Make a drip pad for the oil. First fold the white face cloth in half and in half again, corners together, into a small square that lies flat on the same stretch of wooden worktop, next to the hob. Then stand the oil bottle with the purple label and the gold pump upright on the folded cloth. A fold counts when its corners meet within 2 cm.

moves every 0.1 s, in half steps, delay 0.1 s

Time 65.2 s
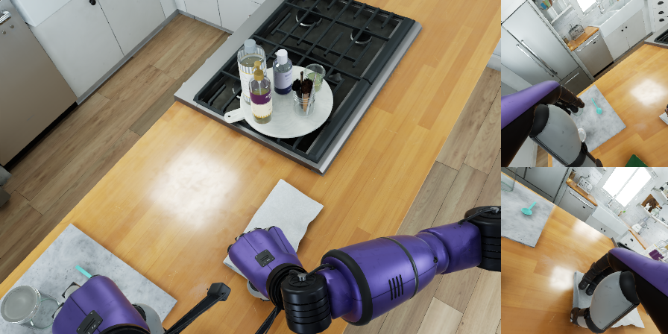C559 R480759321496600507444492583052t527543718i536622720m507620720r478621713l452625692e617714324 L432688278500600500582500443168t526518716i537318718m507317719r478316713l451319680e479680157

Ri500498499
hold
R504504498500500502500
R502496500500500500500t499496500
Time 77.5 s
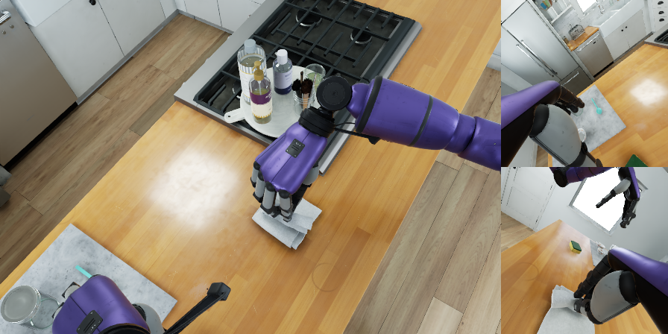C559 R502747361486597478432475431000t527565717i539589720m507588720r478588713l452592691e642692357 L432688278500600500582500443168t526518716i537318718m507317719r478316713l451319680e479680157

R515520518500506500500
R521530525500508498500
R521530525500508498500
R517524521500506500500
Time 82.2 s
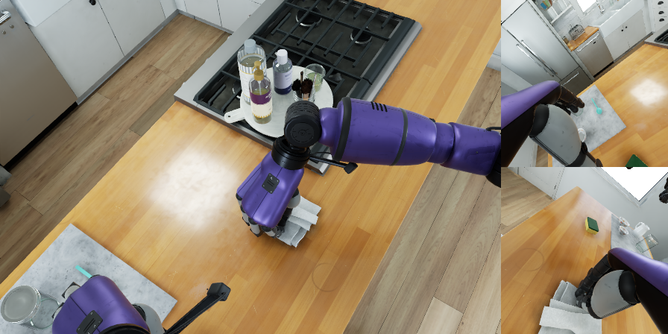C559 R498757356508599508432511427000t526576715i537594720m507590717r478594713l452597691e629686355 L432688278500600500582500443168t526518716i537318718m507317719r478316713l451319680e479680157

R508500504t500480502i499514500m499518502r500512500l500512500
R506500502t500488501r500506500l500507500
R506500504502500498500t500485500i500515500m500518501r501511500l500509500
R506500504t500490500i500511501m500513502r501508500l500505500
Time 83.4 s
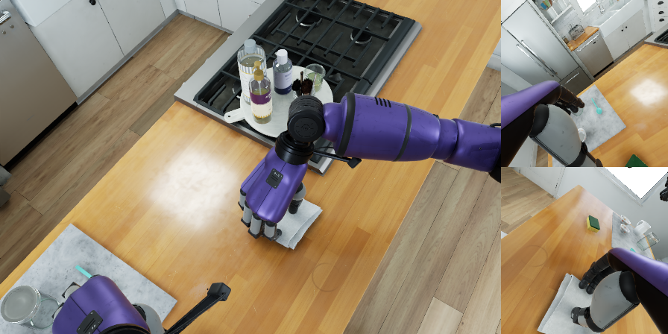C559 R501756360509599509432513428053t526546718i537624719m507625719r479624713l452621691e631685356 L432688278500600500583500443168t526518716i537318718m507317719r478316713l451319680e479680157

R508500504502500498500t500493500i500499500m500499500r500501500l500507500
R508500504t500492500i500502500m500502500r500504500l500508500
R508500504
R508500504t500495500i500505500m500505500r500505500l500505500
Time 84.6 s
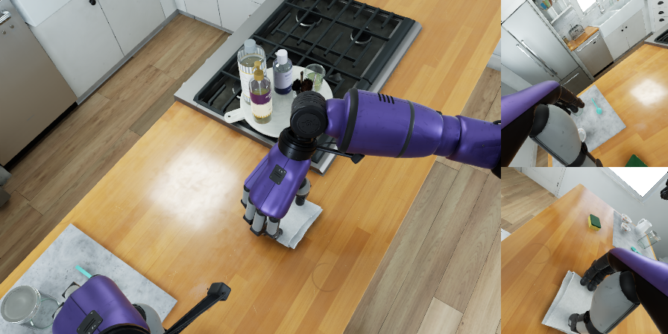C559 R504756362510599510432514428081t526529718i537637719m507637719r478636712l452639691e632684357 L432688278500600500582500443168t526518716i537318718m507317719r478316713l451319680e479680157

R504502500t501499500i500502501
Rm500503501
Ri500500501m500502501
hold
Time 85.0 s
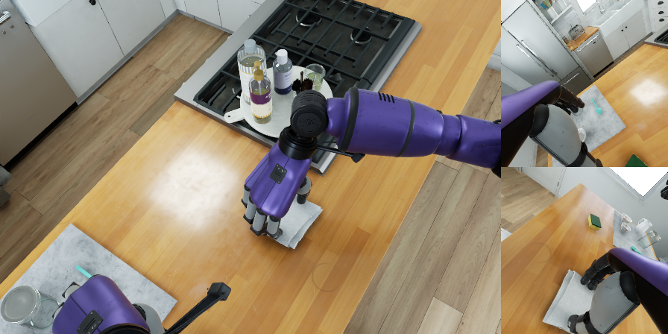C559 R504755363510599510432515428086t526527718i537640720m507640719r478638712l452642691e633684357 L432688278500600500582500443168t526518716i537318718m507317719r478316713l451319680e479680157

R504496498500500500500t500496500i500504500m501505500r500504500l500504500
R504484498502500500500m501506500
R502470498
R500448500i500502499
R500428502502502500500t500499500i500499499m500499500
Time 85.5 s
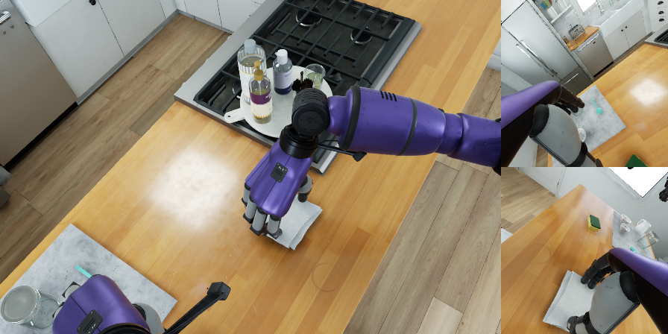C559 R504753363510599511432515428094t526524718i537643720m508644719r478642712l452645691e633683358 L432688278500600500582500443168t526518716i537318718m507317719r478316713l451319680e479680157

R498418514510506506500i500498500m499497500
R495418526518508511500m499496500
R493434536525510515500
R491454540527512517500i500499500m500499500
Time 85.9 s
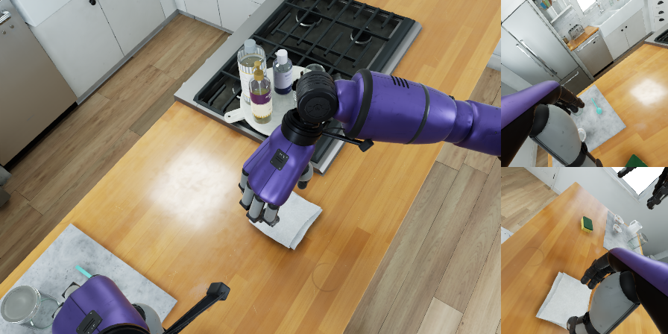C559 R503737366506598519429517432093t526523718i537642720m507642719r478642712l452645691e636678362 L432688278500600500582500443168t526518716i537318718m507317719r478316713l451319680e479680157

R491472540527512519500
R491476542527510521500
R491478542529510521500e514500506
R489476540529510519500
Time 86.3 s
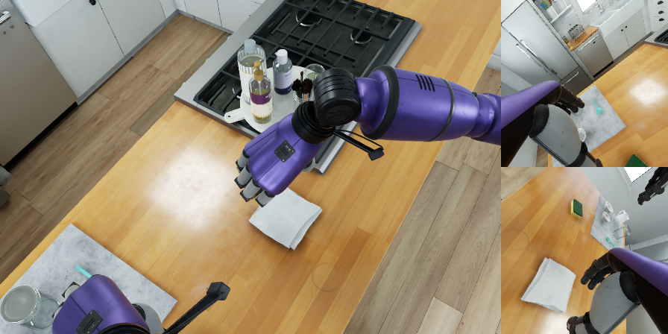C559 R500729377496592539420520444092t526523718i537641720m507641719r478642712l452645691e645677366 L432689278500600500582500443168t526518716i537318718m507317719r478316713l451319680e479680157

R489476540529510519500
R489480540529510521500
R489482542529510521500
R489482542529508519500
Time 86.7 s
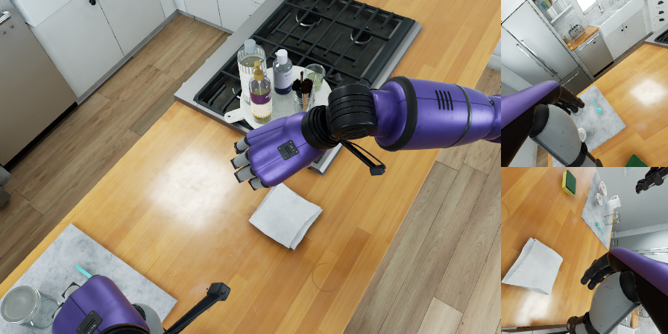C559 R496723388489581558412519456092t526523718i537641720m507641719r478642712l452645691e651677367 L432689278500600500583500444168t526518716i537318718m507317719r478316713l451319680e479680157

R487480540531508519500
R487480540533510519500
R487484540533510519500
R487484542531510519500
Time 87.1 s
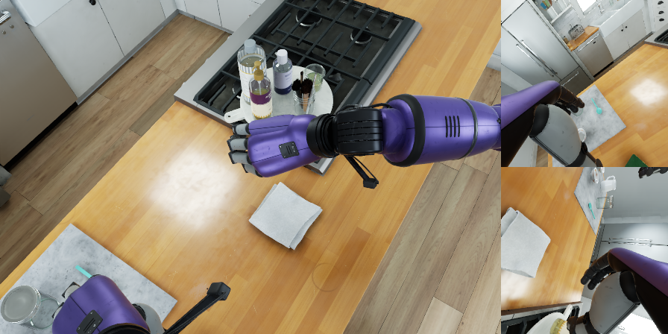C559 R493718398484565575406514468092t526523718i537641720m507641719r478642712l452645691e655682367 L432688278500600500582500443168t526518716i537318718m507317719r478316713l451319680e479680157

R487484542531510519500
R487484540531510519500
R489488532529508515500
R491490528526506513500
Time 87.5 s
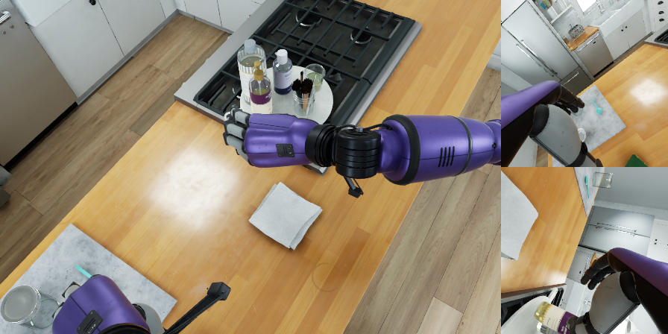C559 R490713409484546587402505479092t526523718i537641720m507641719r478642712l452645691e655688363 L432688278500600500583500443168t526518716i537318718m507317719r478316713l451319680e479680157

R495492520520504509500
R496496512514502506500
R500496506508502502500
R502500502504500500500
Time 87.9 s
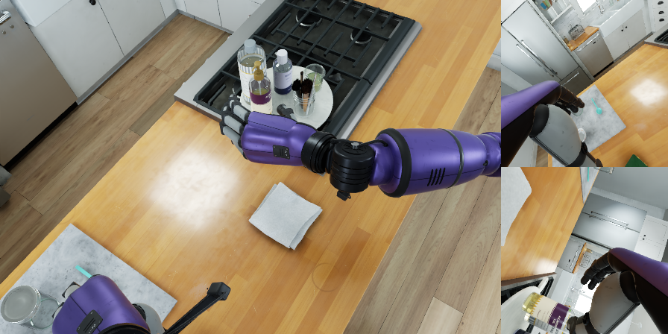C559 R488710414485533593401500484092t526523718i537641720m507641719r478642712l452645691e653693360 L432688278500600500583500443168t526518716i537318718m507317719r478316713l451319680e479680157

hold
hold
hold
hold
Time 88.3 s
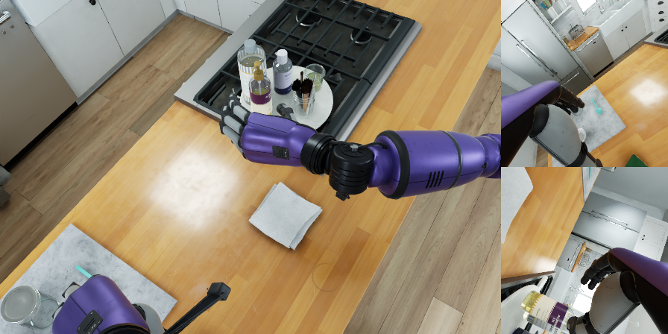C559 R488710415485531594401500484092t526523718i537641720m507641719r478642712l452645691e653694360 L432688278500600500582500443168t526518716i537318718m507317719r478316713l451319680e479680157

R504508508
R507518518
R507528528
R507530532
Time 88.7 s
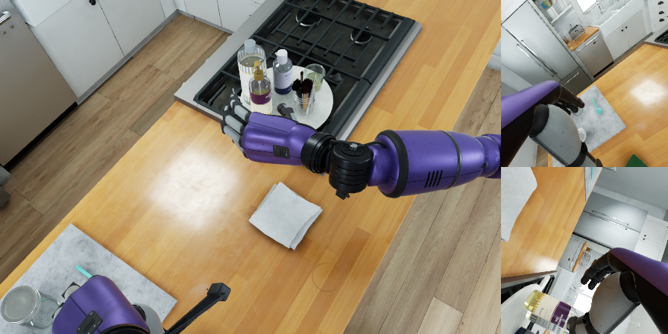C559 R488713417485531594401500484092t526523718i537641720m507641719r478642712l452645691e654694360 L432688278500600500583500443168t526518716i537318718m507317719r478316713l451319680e479680157

R507536540
R508538546500498502500e488504494
R506542552e484502495
R504540556
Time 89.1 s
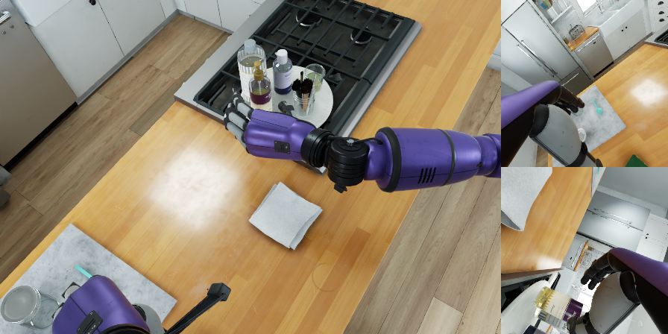C559 R489721427485531594401500485092t526523718i537641720m507641719r478642712l452645691e656695360 L432688278500600500583500444168t526518716i537318718m507317719r478316713l451319680e479680157

R500536552
R498528548
R497522540
R499516534
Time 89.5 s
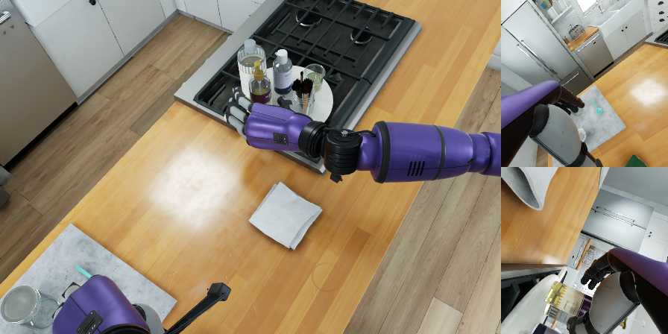C559 R488728438485531594401500485092t526523718i537641720m507641719r478642712l452645691e654696359 L432688278500600500583500444168t526518716i537318718m507317719r478316713l451319680e479680157

R499510524
R501506516
R500500506
hold
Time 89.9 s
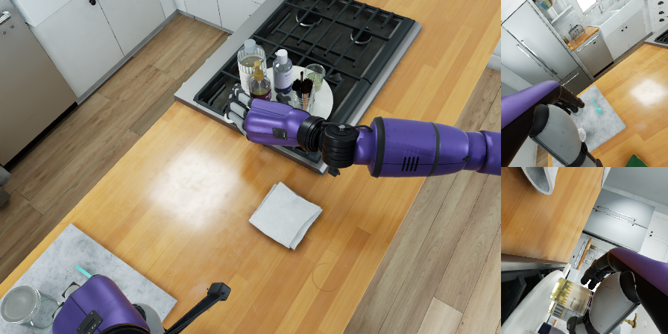C559 R488731444485531594401500484092t526523718i537641720m507641719r478642712l452645691e653696359 L432688278500600500582500443168t526518716i537318718m507317719r478316713l451319680e479680157

hold
Rt500504500i500496500m500495500r500496500l500497500
Rt500512500i500488500m500488500r500488500l500489500
Ri500488500m500488500r500488500l500489500
Rt500511500i500488500m500487500r500488500l500489500
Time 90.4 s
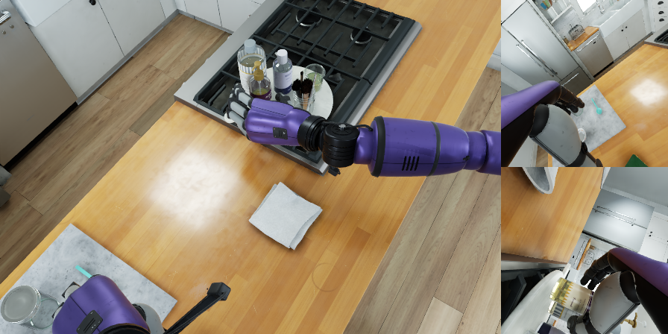C559 R487731444484531594401500484082t526527718i537636720m507636720r478637712l452641691e653695359 L432688278500600500582500443168t526518716i537318718m507317719r478316713l451319680e479680157

R502498498t500509500i500487500m500487500r500488500l500489500
Rt500509500i500487500m500487500r500488500l500489500
Rt500499500i500499500m500500499r500494500
Rt501508498i500498499m500501499r501500500
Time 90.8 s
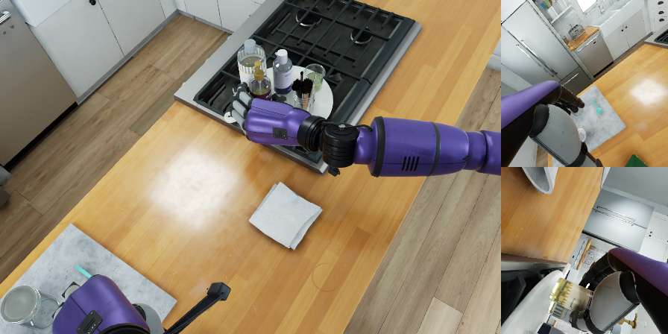C559 R487731444484531594401500484059t526536718i537622720m507621720r478621713l451625691e653696359 L432688278500600500582500443168t526518716i537318718m507317719r478316713l451319680e479680157

Rt501517496i500495498m500500498r500499500
Rt501521496i500491498m500496499
hold
Rt501520496i500488497m501493498l500497500
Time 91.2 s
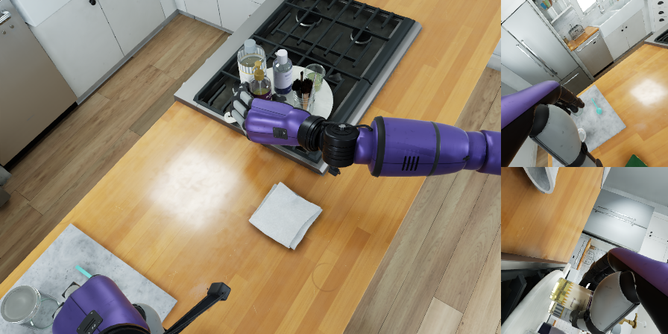C559 R488731444484531594401500484058t526539717i537623720m507622719r478621713l451622691e653695359 L432688278500600500582500443168t526518716i537318718m507317719r478316713l451319680e479680157

Rr501496499
hold
Rt501521496m500494499
hold
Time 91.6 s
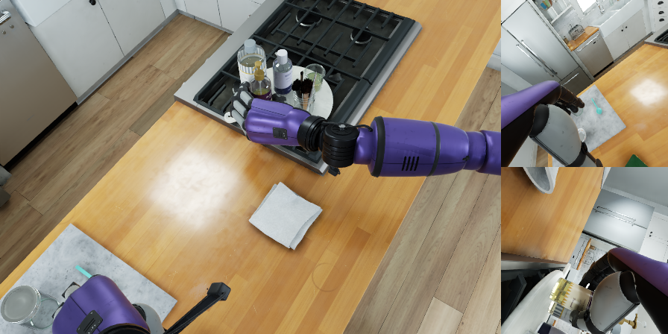C559 R487731444484531594401500484057t527538717i537622719m507621719r478620713l451620691e653695359 L432688278500600500583500443168t526518716i537318718m507317719r478316713l451319680e479680157

hold
R502500500
hold
hold
